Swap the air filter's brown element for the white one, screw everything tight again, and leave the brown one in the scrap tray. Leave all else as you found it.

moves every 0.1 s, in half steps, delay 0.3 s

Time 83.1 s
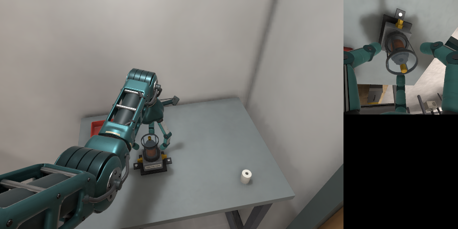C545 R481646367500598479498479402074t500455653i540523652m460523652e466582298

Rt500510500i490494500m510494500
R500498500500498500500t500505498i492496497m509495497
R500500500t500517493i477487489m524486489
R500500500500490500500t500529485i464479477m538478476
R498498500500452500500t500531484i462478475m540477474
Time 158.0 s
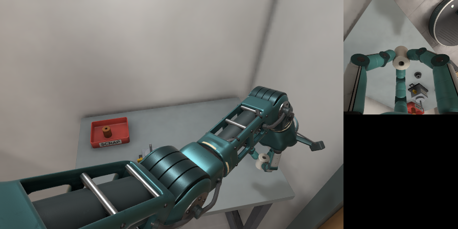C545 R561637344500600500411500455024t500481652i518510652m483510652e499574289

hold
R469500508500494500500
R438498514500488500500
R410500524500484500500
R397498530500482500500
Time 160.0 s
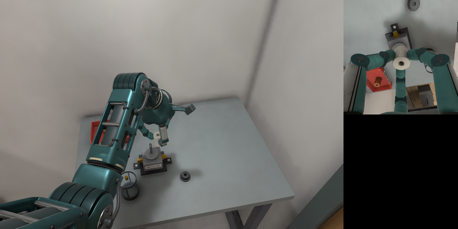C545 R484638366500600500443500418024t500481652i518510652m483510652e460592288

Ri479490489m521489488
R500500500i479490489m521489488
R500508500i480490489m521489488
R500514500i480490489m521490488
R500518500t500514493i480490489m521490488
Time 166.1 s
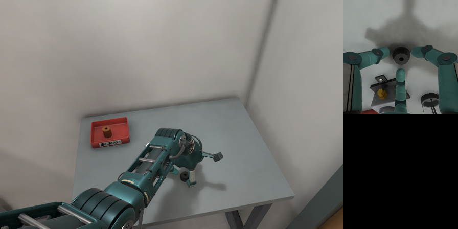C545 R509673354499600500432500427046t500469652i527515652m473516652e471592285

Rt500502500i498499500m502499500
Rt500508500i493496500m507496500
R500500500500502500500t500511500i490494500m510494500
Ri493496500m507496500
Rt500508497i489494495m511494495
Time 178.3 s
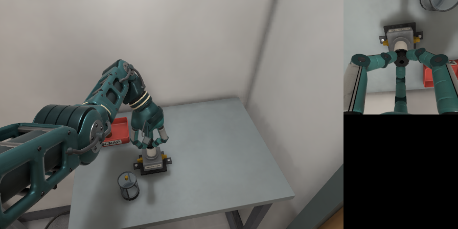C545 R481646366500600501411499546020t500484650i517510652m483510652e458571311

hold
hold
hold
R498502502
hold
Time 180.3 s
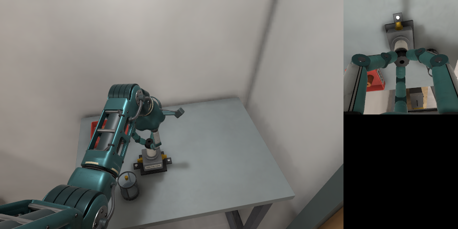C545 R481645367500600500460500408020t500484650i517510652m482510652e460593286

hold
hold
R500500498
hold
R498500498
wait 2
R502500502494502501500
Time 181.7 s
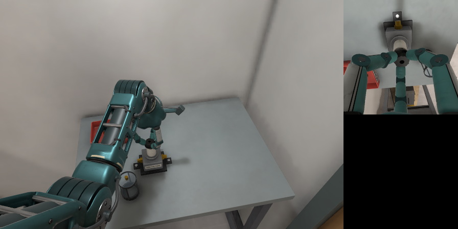C545 R481645367496600492460491409020t500484650i517510652m482510652e462589292

R500504500
hold
R498502498i471483479
hold
Ri470483478
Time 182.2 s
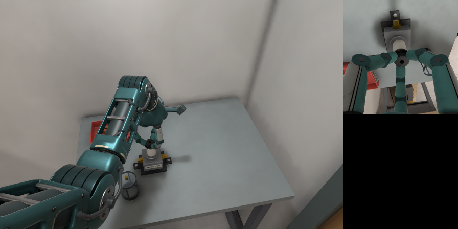C545 R481646367495599489459488409019t500484650i516509652m483510652e463588293

hold
R500504500
R500504500500502500500
hold
R500506498500510500500
R500506498498548502500
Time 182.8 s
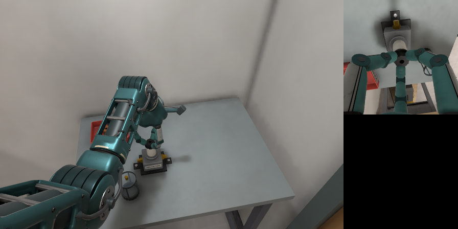C545 R481646367495599490459488410019t500484650i516509652m483510652e462588293

R501506496498592502500
R501506496500616500500
R501506496500622500500
R501506496498622500500
R501506496498622500500
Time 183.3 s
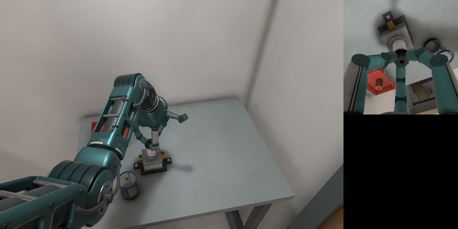C545 R481646367490599493425488435019t500484650i516509651m483510652e462587295

R498506498498622500500
R498504498500614500500
R500498498500576500500
R500492500
hold
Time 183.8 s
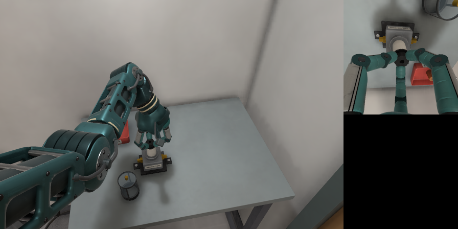C545 R481646366490599506411488543019t500484650i516509651m483510652e461576306

hold
R502492500t500516491i477486485m524486485
Rt500506497i492495496m509495496
R502492500500498500500t500499500i501500500m499500500
Rt500498500
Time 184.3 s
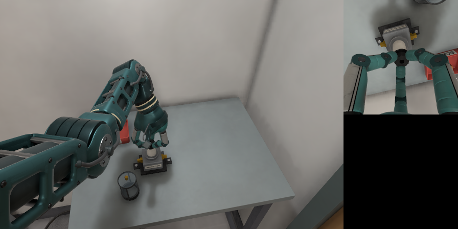C545 R481646366490599507417488555019t500484650i516509652m483510652e462575307

Rt500498500i501500499m499501499
R500498500500490502500t500498500i500500499m498501500
R500502500501450504500t500494500i504503499m495503500
R498506502501408504500t500492501i508504500m494504500
R498506500501384504500t500492502i506504501
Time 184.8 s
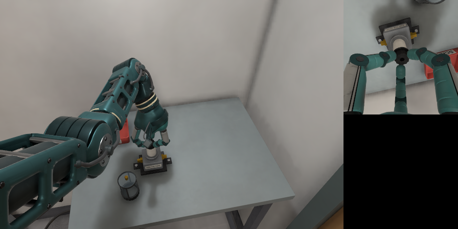C545 R481645366490599507416488552025t500481650i519511652m481511652e462574308

R498504502499378504500t500494502
R500504500499378504500
R500504502499378504500m499501501
R500502502499378504500
R500502502500386502500
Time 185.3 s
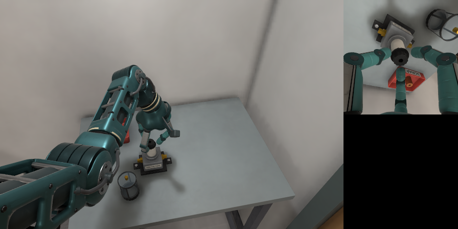C545 R481646367484599493410483461041t500471652i526515653m475514652e462583299

R500500502500426500500
hold
hold
R500500498
Rt500502500i497499500m503498500
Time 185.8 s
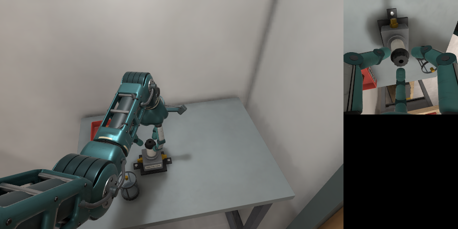C545 R481646367493598483462481409042t500471652i526515653m474515653e464585297

Rt500508500i493496500m508495500
Rt500507500i494497500m506497500
R500502500500502500500t500509497i488493495m512493495
Rt500508496i489494494m511494494
R498502498500502500500t500505498i494497498m506496497
Rt500505499m507496498
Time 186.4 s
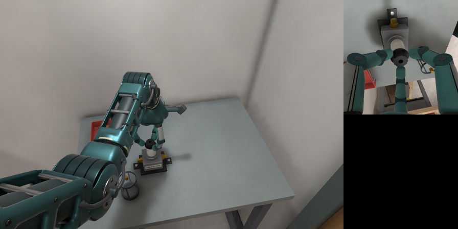C545 R481646367492598483462482410029t500477653i520512652m480511653e464585296

R498500498500502500500t500506499i494496498m508496497
R500500498500510500500t500507498i492496497m509495496
R501502496500548500500t500507497i491495496m510494495
R501502496498590500500t500508496i490494495m511494494
R501502496498614500500t500509496i489494495m512493494
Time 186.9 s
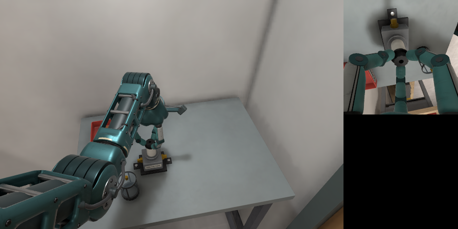C545 R481646367492598484460482410024t500479652i517510651m483510652e463586296

R501502496500618500500t500508497i489493494m513493493
R501502496500618500500t500508497i488493493m514492492
R499502496498620502500i487492493m515491492
R498502498498620502500t500509496i486492492m516491491
R498502498498618502500t500510495i485491491m517490490
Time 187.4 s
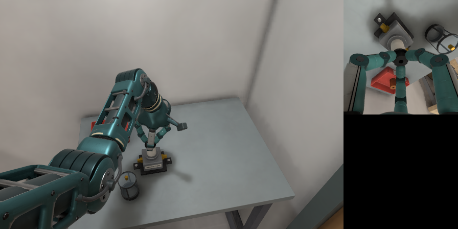C545 R481646367483598496406482470021t500482650i516509651m483510652e462583300

R498502498498618502500i484491491m518490490
R498502500500618502500t500511495i483490490m519489489
R498502500500620502500t500512495i482489489m520489488
R498502500500620502500t500513494i481489488m521488487
R498502502500620502500i480488488m522488487
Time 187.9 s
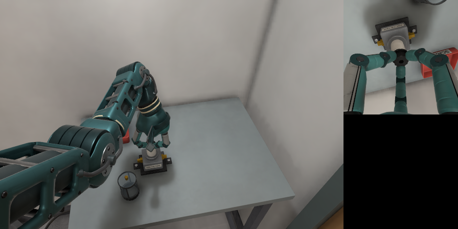C545 R481646366487598513429482568020t500483650i516509651m483510652e464574307

R500502502500618502500t500514493i479488486m523487485
R500502502502618502500t500515493i478487486m524486485
R500502502502620500500t500516492i477487485m524486484
R502502502502620500500i476486484m525486483
R502502502504620501500t500517491i475486483m526485482
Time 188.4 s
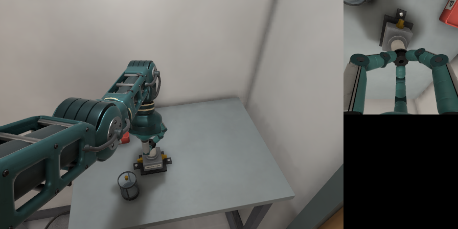C545 R480646366504598517514482597020t500483650i516509651m483510651e467568312

R504502503504620501500t500518490i474485482m527485481
R504502503502618500500
R504502503502620500500t500519489i472484480m528484480
R504502501502620498500t500520489i471484479m529484479
R506502499502620498500t500521488i471483478m530483478
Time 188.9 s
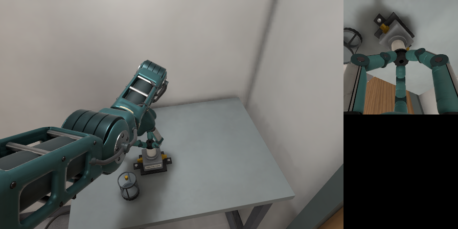C545 R480646367518598503595482526020t500483650i516509651m484509651e469574306

R506502499503620496500i470483478m531483477
R506502499501620496500t500522487i469482477m532482476
R505502497501620496500t500523486i468482475m532482475
R505502497500620498500t500524486m533482474
R505502497500610498500t500525485i467481474m534481473
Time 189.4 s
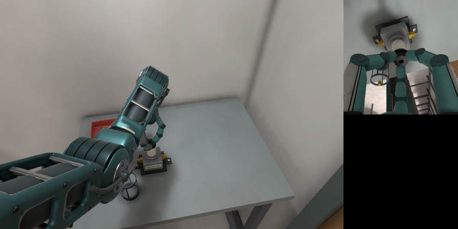C545 R480646367513598487576482437019t500483650i516509651m484509651e468581300

R503502496500572498500i466481473m535481472
Rt500526484i466480472m535480471
Rt500526483i465480470m536480470
Rt500527483i464480470m537480469
Rt500521488i471484479m529484479
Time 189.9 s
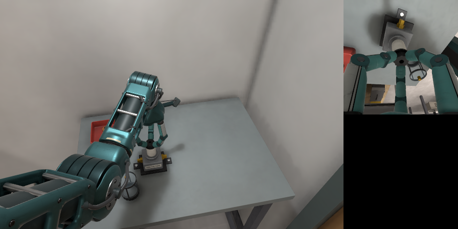C545 R481646367497598483492483402019t500483650i516509651m484509651e465586296

Rt500507497i489494495m511494495
Rt500499500i500500501m500500501
Rt500498500i501501500m499500500
R501502496498498500500t500498500i501501499m499501499
R500502498498496498500t500498500i501501499m498501499
R500502498498488498500t500494501i506503500m494503500
R498502498500450500500t500490502i507504501m493504501
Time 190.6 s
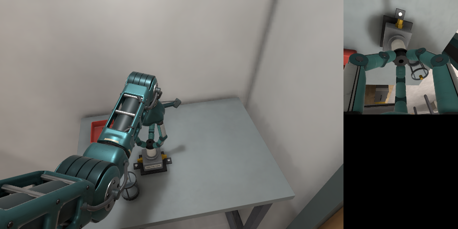C545 R481646367497598482492482402024t500481650i518510651m482510652e465586296

R498502498500408500500t500488503
R498502500500386500500t500489503
R500500502500382500500
R500498502500382500500t500501500i501501501
R500498500502382502500t500504499
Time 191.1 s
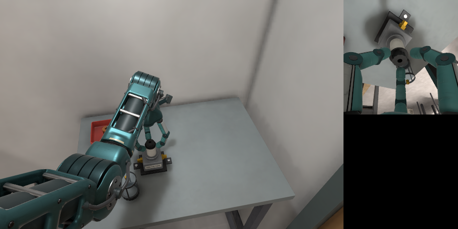C545 R480647366508598483544481412043t500468653i524514652m475514652e466584297

R500498498500382502500
R500498498500382500500
R500498500500382500500t500501500
R500500500500382500500
R500500498500380500500
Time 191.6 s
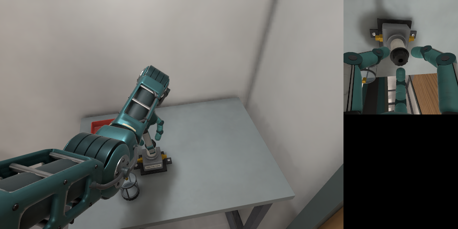C545 R481647366518598497597481485043t500469652i526515653m475515652e469579302

R500500498498380500500
R500498498498382500500
R500498500498382500500
R500500498500382500500
R502498500500382500500
